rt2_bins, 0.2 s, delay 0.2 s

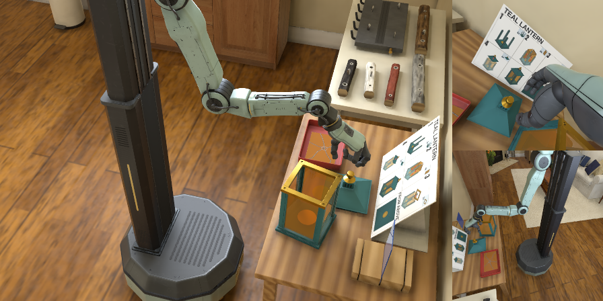R 668 9 206, -1 0 -100, 100 -7 -1, 62, tips 19 16 148, 31 96 150, 8 97 150, -13 48 79. Base. Camera 619 -1318 1517, -20 68 -71, 96 27 -1

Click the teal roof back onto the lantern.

0 130 130 114 130 128 129 119 128 128 128 128 128 128 128 128 128 128 128 128 128 128 128
